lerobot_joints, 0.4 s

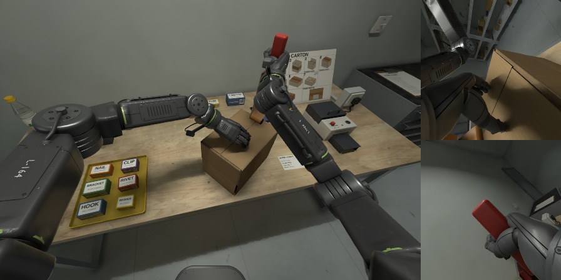R joints 47 24 -36 97 -34 -56 144, 702 -184 1322, 93 36 8, 34 -91 22, 0, tips 18 44 92, 18 32 71, 4 27 69, -7 20 66, -16 28 80. L joints 84 19 -98 80 127 -42 -105, 529 -88 1083, 40 -41 -82, 67 74 -4, 70, tips 8 1 104, 15 -83 105, 3 -81 105, -11 -82 103, -23 -82 89. Torso joints 867. Base. Head 0 49. Camera 132 0 1535, 66 0 -75, 0 -100 0
{"right_j1.pos": 46.7, "right_j2.pos": 24.1, "right_j3.pos": -35.6, "right_j4.pos": 97.0, "right_j5.pos": -34.4, "right_j6.pos": -56.1, "right_j7.pos": 143.9, "right_grip.pos": 0, "right_thumb_x.pos": 17.5, "right_thumb_y.pos": 43.8, "right_thumb_z.pos": 92.4, "right_index_x.pos": 17.6, "right_index_y.pos": 32.1, "right_index_z.pos": 70.6, "right_middle_x.pos": 3.8, "right_middle_y.pos": 26.5, "right_middle_z.pos": 68.9, "right_ring_x.pos": -6.7, "right_ring_y.pos": 20.3, "right_ring_z.pos": 65.6, "right_little_x.pos": -16.0, "right_little_y.pos": 28.5, "right_little_z.pos": 80.5, "left_j1.pos": 83.7, "left_j2.pos": 19.5, "left_j3.pos": -98.1, "left_j4.pos": 80.1, "left_j5.pos": 127.5, "left_j6.pos": -41.5, "left_j7.pos": -104.8, "left_grip.pos": 86, "left_thumb_x.pos": 8.3, "left_thumb_y.pos": 0.5, "left_thumb_z.pos": 104.1, "left_index_x.pos": 14.9, "left_index_y.pos": -82.5, "left_index_z.pos": 105.2, "left_middle_x.pos": 3.0, "left_middle_y.pos": -81.0, "left_middle_z.pos": 105.4, "left_ring_x.pos": -10.8, "left_ring_y.pos": -81.8, "left_ring_z.pos": 102.5, "left_little_x.pos": -23.0, "left_little_y.pos": -82.4, "left_little_z.pos": 88.7, "t1.pos": 867.0, "forward.pos": 0.0, "left.pos": 0.0, "turn_left.pos": 0.0, "pan.pos": 0.0, "tilt.pos": 48.6}

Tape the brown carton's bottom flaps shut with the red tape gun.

{"right_j1.pos": 44.4, "right_j2.pos": 23.2, "right_j3.pos": -37.5, "right_j4.pos": 101.9, "right_j5.pos": -39.7, "right_j6.pos": -58.8, "right_j7.pos": 143.6, "right_grip.pos": 0, "right_thumb_x.pos": 18.3, "right_thumb_y.pos": 57.2, "right_thumb_z.pos": 84.2, "right_index_x.pos": 17.8, "right_index_y.pos": 28.5, "right_index_z.pos": 64.0, "right_middle_x.pos": 4.5, "right_middle_y.pos": 24.2, "right_middle_z.pos": 64.6, "right_ring_x.pos": -6.7, "right_ring_y.pos": 18.1, "right_ring_z.pos": 58.2, "right_little_x.pos": -13.5, "right_little_y.pos": 27.9, "right_little_z.pos": 79.1, "left_j1.pos": 83.3, "left_j2.pos": 19.0, "left_j3.pos": -98.5, "left_j4.pos": 79.4, "left_j5.pos": 127.1, "left_j6.pos": -41.3, "left_j7.pos": -104.9, "left_grip.pos": 87, "left_thumb_x.pos": 13.1, "left_thumb_y.pos": 1.8, "left_thumb_z.pos": 104.4, "left_index_x.pos": 17.8, "left_index_y.pos": -81.3, "left_index_z.pos": 105.7, "left_middle_x.pos": 3.0, "left_middle_y.pos": -81.2, "left_middle_z.pos": 105.4, "left_ring_x.pos": -10.7, "left_ring_y.pos": -82.0, "left_ring_z.pos": 102.5, "left_little_x.pos": -22.9, "left_little_y.pos": -82.5, "left_little_z.pos": 88.8, "t1.pos": 868.3, "forward.pos": 0.2, "left.pos": 0.2, "turn_left.pos": 0.0, "pan.pos": -0.1, "tilt.pos": 48.6}
